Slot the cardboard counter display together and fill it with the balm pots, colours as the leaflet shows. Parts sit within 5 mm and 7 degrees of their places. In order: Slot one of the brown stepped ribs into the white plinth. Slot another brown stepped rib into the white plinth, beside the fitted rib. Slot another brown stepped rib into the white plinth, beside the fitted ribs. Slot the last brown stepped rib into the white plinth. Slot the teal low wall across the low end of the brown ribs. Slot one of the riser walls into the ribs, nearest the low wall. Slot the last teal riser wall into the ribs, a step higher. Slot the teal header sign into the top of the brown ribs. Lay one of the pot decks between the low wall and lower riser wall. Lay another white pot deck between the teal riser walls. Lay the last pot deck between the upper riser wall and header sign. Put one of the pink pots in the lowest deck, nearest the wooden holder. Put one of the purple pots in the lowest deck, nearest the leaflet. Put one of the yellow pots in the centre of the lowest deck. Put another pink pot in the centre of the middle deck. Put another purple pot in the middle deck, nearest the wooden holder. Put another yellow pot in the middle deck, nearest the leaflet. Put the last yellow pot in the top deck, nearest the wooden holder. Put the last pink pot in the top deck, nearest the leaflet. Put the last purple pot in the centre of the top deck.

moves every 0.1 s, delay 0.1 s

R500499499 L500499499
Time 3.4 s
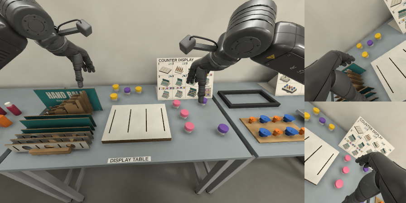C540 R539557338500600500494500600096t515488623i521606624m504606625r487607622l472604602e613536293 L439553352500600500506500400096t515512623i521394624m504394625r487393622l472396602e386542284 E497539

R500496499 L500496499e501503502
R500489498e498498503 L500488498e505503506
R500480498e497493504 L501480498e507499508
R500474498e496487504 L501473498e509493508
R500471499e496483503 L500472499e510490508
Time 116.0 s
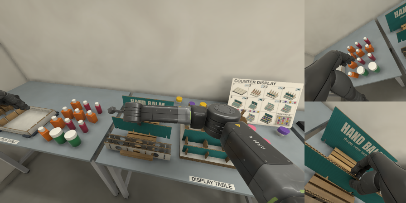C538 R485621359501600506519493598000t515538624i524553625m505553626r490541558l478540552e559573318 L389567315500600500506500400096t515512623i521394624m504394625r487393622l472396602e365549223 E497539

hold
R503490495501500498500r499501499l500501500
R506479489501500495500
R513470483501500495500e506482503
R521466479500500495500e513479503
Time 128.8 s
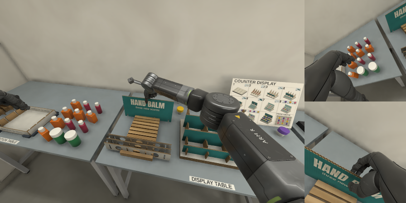C538 R493614400485599502518500598017t515531624i523562625m506563625r490540566l478539560e554563319 L389568315500600500506500400096t515512623i521394624m504394625r487393622l472396602e365549222 E497539

Rt500504500i500496500m500495500
hold
Rt500504500i500496500m500495500
Rt500504500i500496500m500495500
Rt500504500i500496500m500495500
Rt500504500i500496500m500495500
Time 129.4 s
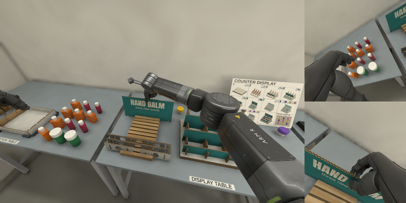C538 R493615400485599502519500598007t515535624i524557625m506557625r490540566l478539560e554563319 L389568315500600500506500400096t515512623i521394624m504394625r487393622l472396602e365549222 E497539

Rt500499500i500495500m500499500
Ri500495500
Rt501507498i499499499m500496498l500500499
Rt501514496i499498498m500494497r500500497l501500498
Rt502518494i499497497m499493496l501501497
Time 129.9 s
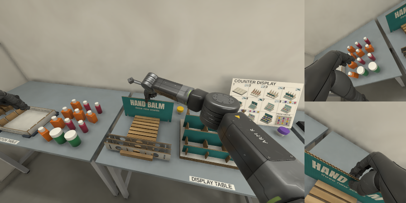C538 R493614400485599502519500598003t515535625i524553626m506553625r490540566l478539560e554563319 L389568315500600500506500400096t515512623i521394624m504394625r487393622l472396602e365549223 E497539

Rt501515495i499495498r500500497
R501497498i499494498m499492496r500500497l501501497
R501493497r500500497
R501487497501501500500r500500497l500500498
R501482497503501500500r500501497l500500498
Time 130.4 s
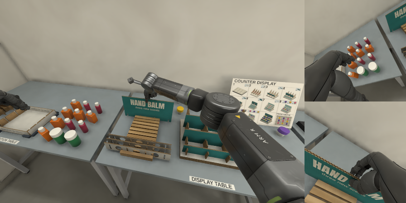C538 R493614399485599502518500598000t515538624i524554625m506553625r490540561l479540555e555562319 L389568315500600500506500400096t515512623i521394624m504394625r487393622l472396602e365549222 E497539

R501478497504500500500
R502475498505500499500r500501497l500501498
R502479499504500499500e504487500
R500489499
Rr500501499l500501499
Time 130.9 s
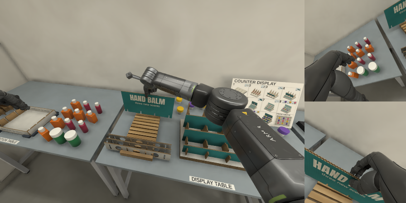C538 R493604399486599509519494598000t515538624i524554625m506553625r490541557l478541552e558558319 L389568315500600500506500400096t515512623i521394624m504394625r487393622l472396602e365549222 E497539

hold
hold
R505489501503500500500r499502499
R511479504505500500500
R518469507506500500500
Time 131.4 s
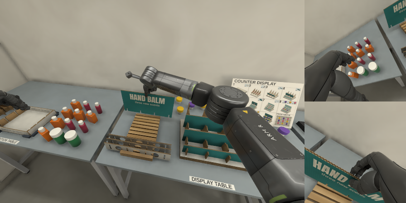C538 R493603399486599509519493598000t515538624i524554625m506553625r490542556l478542551e558557319 L389568315500600500506500400096t515512623i521394624m504394625r487393622l472396602e365549222 E497539

R526465508505500500500
R534459506505500500500
R541456504504500500500e532481495
R547456500e536478492
R551457495
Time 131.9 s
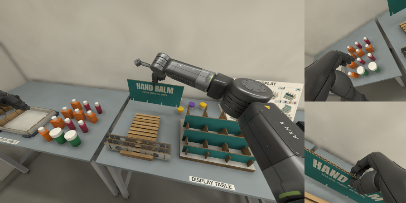C538 R505587403486597519519484597000t515538624i524554625m506553625r490543556l478542551e570549318 L389568315500600500506500400096t515512623i521394624m504394625r487393622l472396602e365549222 E497539

R553461490498499500500
R554464487497499501500
R556468484496499501500
R556471480496499500500e539488480
R556476477495499500500e538489478
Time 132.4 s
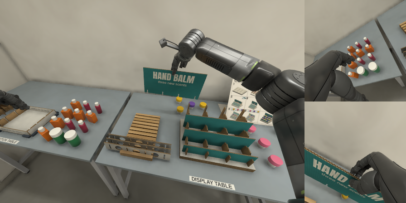C538 R533565398486598517518486597000t515538624i524554625m506553625r490543556l478542551e590541311 L389567315500600500506500400096t515512623i521394624m504394625r487393622l472396602e364549223 E497539

R557479475494499500500
R558483473494500500500
R558488471494500500500
R558494469495499500500
R558499469
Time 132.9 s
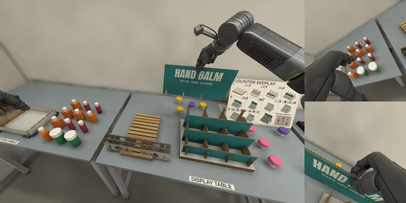C538 R562556386486599508517495598000t515538624i524554625m506553625r490543556l478542551e609539299 L389568315500600500506500400096t515512623i521394624m504394625r487393622l472396602e364549222 E497539

R555508471e536510461
R551516474
R543525482
R531529492
R518529500
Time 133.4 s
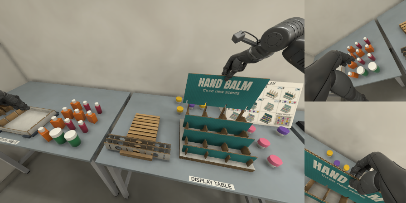C538 R588562372486599506517497599000t515538624i524554625m506553625r490543556l478542551e625545281 L389568315500600500506500400096t515512623i521394624m504394625r487393622l472396602e364549223 E497539

R509523505
R503514505
hold
Rt502514495i498493497
hold
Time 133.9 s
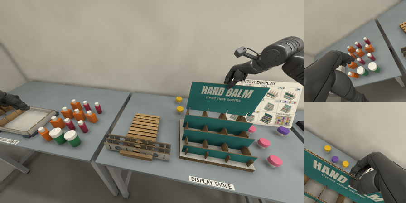C538 R593572373486599505516497599000t515538624i524554625m506553625r490543556l478542551e628549278 L389568315500600500506500400096t515512623i521394624m504394625r487393622l472396602e364549222 E497539

hold
hold
hold
R499499500
hold
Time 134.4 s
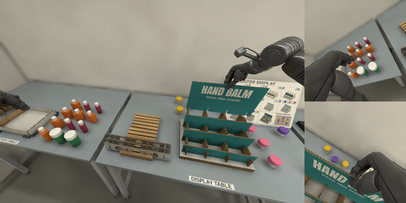C538 R593572373486599505517497599000t515538624i524554625m506553625r490543556l478542551e628549278 L389568315500600500506500400096t515512623i521394624m504394625r487393622l472396602e364549223 E497539

hold
hold
R500500501
R501502503
R501504504
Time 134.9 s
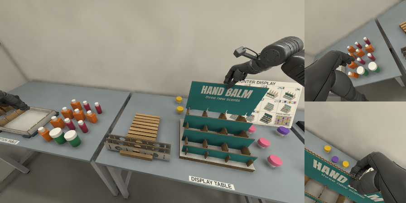C538 R593572374486599505516497599000t515538624i524554625m506553625r490543556l478542551e628549279 L389568315500600500506500400096t515512623i521394624m504394625r487393622l472396602e364549223 E497539

R501504504
R501503504
R501503504
R501503504
R501503504501500500500
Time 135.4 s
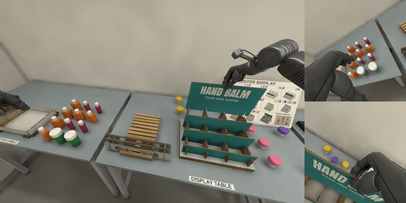C538 R593574376486599505516497599000t515538624i524554625m506553625r490543556l478542551e627550280 L389568315500600500506500400096t515512623i521394624m504394625r487393622l472396602e364549223 E497539

R501503504
R501504504
R501504504
R500504502
R500504501
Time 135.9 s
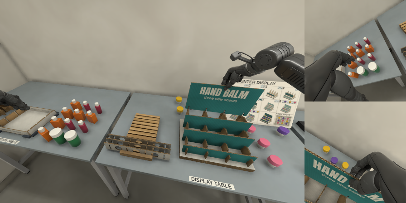C538 R594576378486599506516497599000t515538624i524554625m506553625r490543556l478542551e626550281 L389568315500600500506500400096t515512623i521394624m504394625r487393622l472396602e364549223 E497539

R500505500
R500505499
R500505499
R500505499
R501506500
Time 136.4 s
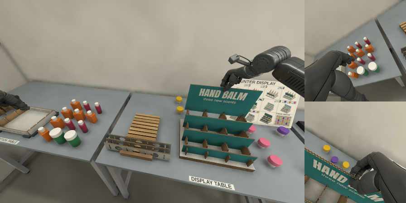C538 R593579378486599506516496599000t515538624i524554625m506553625r490543556l478542551e627551280 L389568315500600500506500400096t515512623i521394624m504394625r487393622l472396602e364549223 E497539

R501506500
R501505500
R500505499
R500505499
R500506499
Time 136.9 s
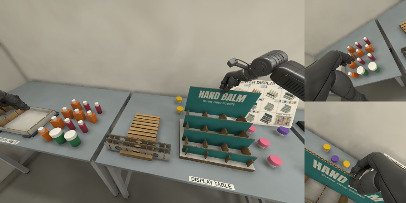C538 R593582378486599506516496599000t515538624i524554625m506553625r490543556l478542551e627552280 L389568315500600500506500400096t515512623i521394624m504394625r487393622l472396602e364549222 E497539

R500505500
R500505500
R500505500
R500506499
R500505499
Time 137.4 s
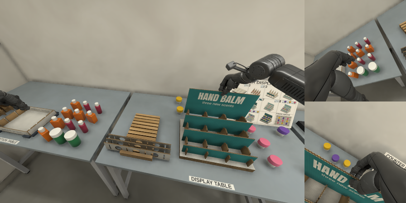C538 R593586378486599506516497599000t515538624i524554625m506553625r490543556l478542551e627553280 L389568315500600500506500400096t515512623i521394624m504394625r487393622l472396602e364549222 E497539

R500505499
R500505500
R501506500
R500505500
R500503500
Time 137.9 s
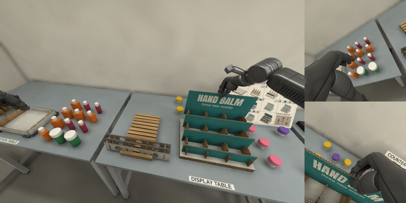C538 R594589378486599506516496599000t515538624i524553625m506553625r490543556l478542551e627554279 L389568315500600500506500400096t515512623i521394624m504394625r487393622l472396602e364549223 E497539

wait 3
Rt501509497i499496498m500496498
Rt500501500i500499500m500499500
Rt500499500i500501500m500501500
Rt500499500i500501500m500502500
Rt500498500i500502500m500502500
Rt500498500i500503500m500503500
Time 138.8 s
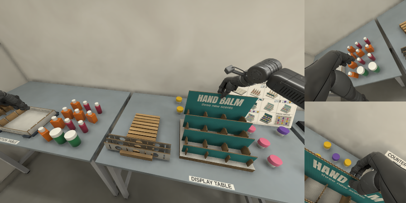C538 R594589378486599506516496599004t515536625i524555625m506554625r490543556l478542551e627554279 L389568315500600500506500400096t515512623i521394624m504394625r487393622l472396602e364549223 E497539

Rt500496500i500504500m500504500
Rt500498500m500505500r500499502l500499501
R500499499i500503500r500498506l501498505
Rr500499504l500499503
R500497499r501497504l501498504
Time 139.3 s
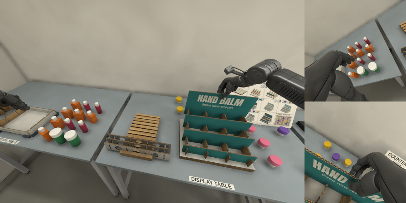C538 R593589378486599506516496599012t515533625i524559625m506560625r490542558l478541553e627555279 L389568315500600500506500400096t515512623i521394624m504394625r487393622l472396602e364549223 E497539

R500492500r501498504l501498503e500495501
R500486500e499493500
R501481500r500500502l500500502e498492502
R501482500r499500502
R500488500
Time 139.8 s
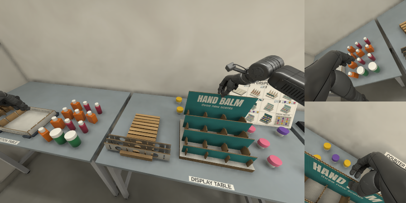C538 R593585378486599506516496599013t515533625i524560625m506561625r491539564l479538558e627553279 L389568315500600500506500400096t515512623i521394624m504394625r487393622l472396602e364549222 E497539

Rr500501501l500501501
Rr500501501
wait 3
R501499499
R501500499
hold
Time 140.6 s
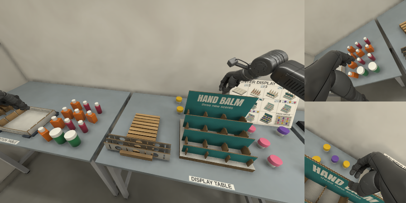C538 R594582378486599506516496599013t515533625i524560625m506561625r490540566l478539559e627551280 L389568315500600500506500400096t515512623i521394624m504394625r487393622l472396602e364549223 E497539

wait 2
Rt500499500i500502501
Rt500492502i500511503m499494495
Rt499477502i498526503m499483480
Rt500464500i496536500m499484464
Rt500464497i492532496m501491459
Rm501499474
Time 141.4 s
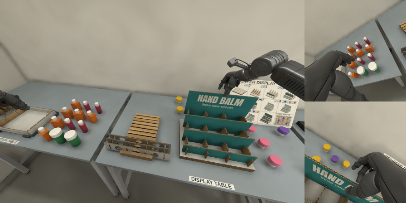C538 R594582378486599506516496599040t514511627i522587628m505544603r490540566l478539559e627551280 L389568315500600500506500400096t515512623i521394624m504394625r487393622l472396602e364549223 E497539

Rm501500489
Rm500501495
Ri499502499
hold
hold
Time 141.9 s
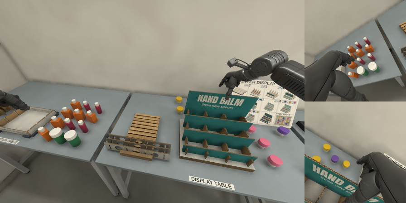C538 R594582378486599506516496599071t515488623i515603624m506544574r490540566l478539559e627551280 L389568315500600500506500400096t515512623i521394624m504394625r487393622l472396602e364549223 E497539

hold
R500496499t500503501i500499500
R495483499500496496500t500509502i500494501
R488468499501491491500t500509501i500490500
R472462496502485486500
R456465492502481483500t500503500i500500499
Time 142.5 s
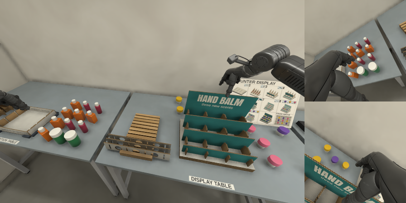C538 R592578378489599506513496599061t515494625i515596627m506544574r490540566l478539560e626549282 L389567315500600500506500400096t515512623i521394624m504394625r487393622l472396602e364549223 E497539

R442477488503479481500t500504500i500501499e485484518
R434489485505478480500t500505500i500496500r500500499e483485519
R431502482506479481500t500501500i500499500r500499500
R432510480506480482500t500502500i500498500r500499500
R434518477507481484500t501500500i500502500r500500501
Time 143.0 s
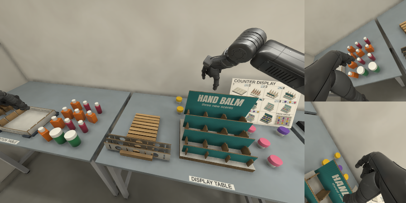C538 R565566372520597515473491596050t515502625i515590626m506544574r490540566l478539559e618543291 L389568315500600500506500400096t515512623i521394624m504394625r487393622l472396602e364549223 E497539

R436522476508481485500t500501500r500501500
R438526475508481485500e473501524
R441528474508482486500e468500525
R442531472509483487500e464504526
R444534471510483488500e460508526
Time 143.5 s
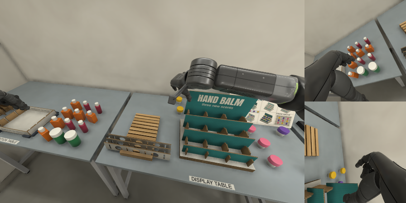C538 R532577361538585537441491580051t515502625i515592626m506544574r490540566l478539559e605543303 L389568315500600500506500400096t515512623i521394624m504394625r487393622l472396602e364549223 E497539

R446536471510484488500
R449538470510484489500
R450540470511484489500
R452541469512484490500e445522517
R454543469512485491500e441524513
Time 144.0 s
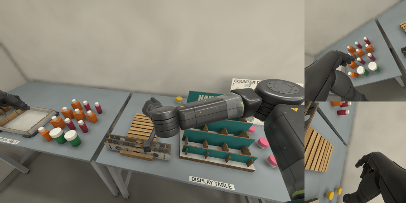C538 R505596347540567563419493559051t515502625i515592626m506544574r490540566l478539559e583550316 L389568315500600500506500400096t515512623i521394624m504394625r487393622l472396602e364549223 E497539

R456545469512485491500e440527508
R457547469513485492500
R460549470513485492500e452550495
R462552471513485493500e465566487
R465554474513486494500e477576478
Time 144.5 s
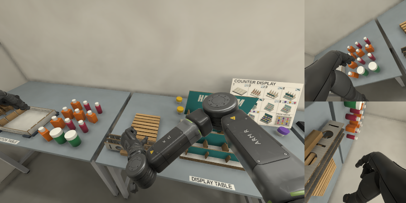C538 R482618333530545584406497535051t515502625i515592626m506544574r490540566l478539559e555566319 L389568315500600500506500400096t515512623i521394624m504394625r487393622l472396602e365549223 E497539

R471552480511489496500e488572472
R477549489507493497500e495563470
R487539503e504546474
R495528514e511531481
R501515514e510516490
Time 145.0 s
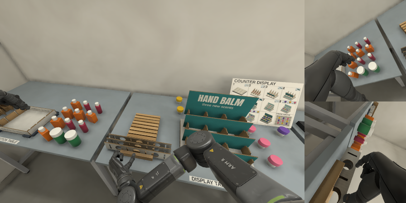C538 R467643325519529594402500519051t515502625i515592626m506544574r490540566l478539559e549599306 L390567315500600500506500400096t515512623i521394624m504394625r487393622l472396602e365549223 E497539

Re505506497
hold
hold
hold
hold
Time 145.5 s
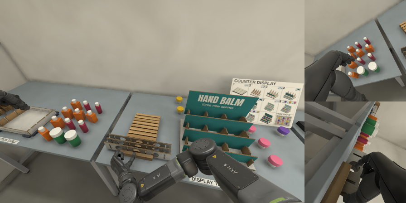C538 R467646329518530594402500519051t515502625i515592626m506544574r490540566l478539559e551603304 L389567315500600500506500400096t515512623i521394624m504394625r487393622l472396602e365549223 E497539

hold
R502499501
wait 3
R503501505
R505503510500499500500
R505504513
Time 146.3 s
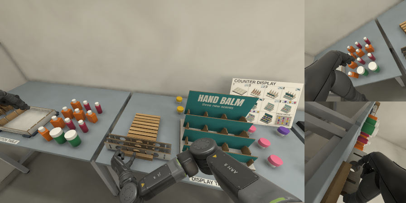C538 R467647330518530594402500519051t515502625i515592626m506544574r490540566l478539559e552603304 L389567315500600500506500400096t515512623i521394624m504394625r487393622l472396602e365549223 E497539

R504503511
R503502507
R502500502
hold
Rt500502500i500498500
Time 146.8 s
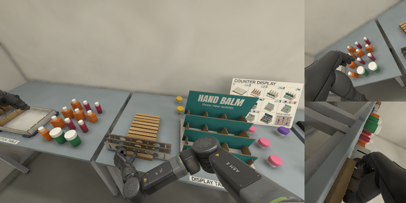C538 R468648334518530594402500518051t515502625i515592626m506544574r490540566l478539559e554602305 L389567315500600500506500400096t515512623i521394624m504394625r487393622l472396602e365549223 E497539

Rt500504500i500496500
Rt500504500i500496500
Rt500504500i500496500
Rt500504500i500496500
Rt500504500i500496500
Rt500504500i500496500
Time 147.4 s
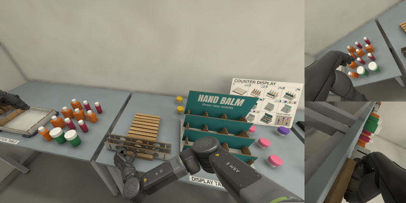C538 R468648334518530594402500518042t515508625i515585626m506544574r490540566l478539559e554602305 L389567315500600500506500400096t515512623i521394624m504394625r487393622l472396602e365549223 E497539

Rt500503500i500496500
Rt500503500i500495500
Rt500499500i500500499
Rt500504500i500496500
Rt501509499i501492499m500500497r500500497l501500498
Rt501514499i501488499
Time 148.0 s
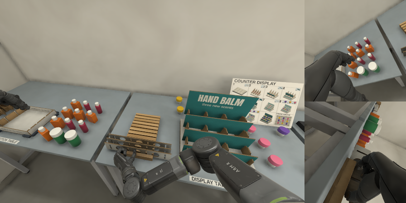C538 R468648334518530594402500518038t515510625i515582625m506544574r490540566l478539559e554602305 L389567315500600500506500400096t515512623i521394624m504394625r487393622l472396602e365549223 E497539

R500495500t501512499i501488499m500500497r500500497l501500497
R500491500t501514499i501486499m501500497r500500497
R500485500m501500497r500500497l501500498
R501481500m500500497r500500497l500500498
R501477500m500500497r500500497l500500498e500489507
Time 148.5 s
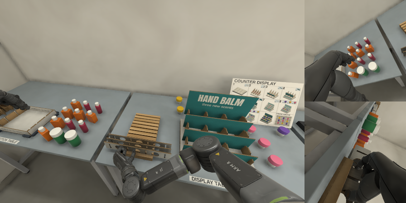C538 R468645334517530594402500518036t515512624i515580625m507544569r490540561l479539556e554601305 L389567315500600500506500400096t515512623i521394624m504394625r487393622l472396602e365549223 E497539

R501477500e499488507
R501484500m500500497r500501497l500501498
hold
Rm500500497l500501498
hold
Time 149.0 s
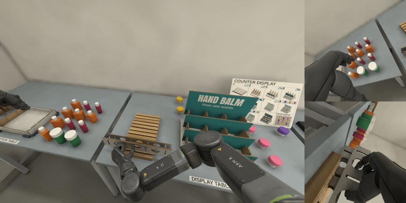C538 R468637334517530594402500518036t515512625i515580625m506544565r490541557l479540553e555597308 L389568315500600500506500400096t515512623i521394624m504394625r487393622l472396602e365549223 E497539

Rm500501499r500501499l500501499
R501493500499500500500
R501483499497500500500
R504471499494500501500t500514498r499502499
R507461497491500502500e510480511
